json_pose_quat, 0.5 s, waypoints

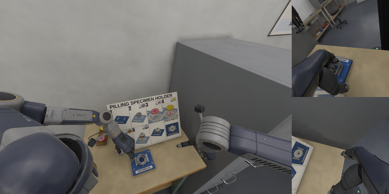R 407 -17 183, 2 47 -89, 52 -76 -39, 96, tips 15 -12 123, 21 106 124, 4 106 125, -13 107 122, -28 104 102. L 268 246 71, -11 -8 -99, -5 100 -7, 35, tips 15 -12 124, 15 -81 125, 6 -44 74, -10 -40 66, -21 -39 60. Base. Camera 108 43 652, 69 38 -62, 48 -88 0
{"right": {"position": [0.407, -0.017, 0.183], "rotation": [0.229, -0.936, -0.259, -0.071], "gripper": 0.096, "thumb": [0.015, -0.012, 0.123], "index": [0.021, 0.106, 0.124], "middle": [0.004, 0.106, 0.125], "ring": [-0.013, 0.107, 0.122], "little": [-0.028, 0.104, 0.102]}, "left": {"position": [0.268, 0.246, 0.071], "rotation": [0.057, 0.023, -0.997, 0.037], "gripper": 0.035, "thumb": [0.015, -0.012, 0.124], "index": [0.015, -0.081, 0.125], "middle": [0.006, -0.044, 0.074], "ring": [-0.010, -0.040, 0.066], "little": [-0.021, -0.039, 0.060]}, "base": [0.000, 0.000, 0.000]}

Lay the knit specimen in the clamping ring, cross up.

{"right": {"position": [0.408, -0.017, 0.183]}, "left": {"position": [0.226, 0.386, 0.078], "rotation": [0.057, -0.045, -0.994, 0.077], "thumb": [0.016, -0.013, 0.124], "ring": [-0.010, -0.041, 0.065]}}
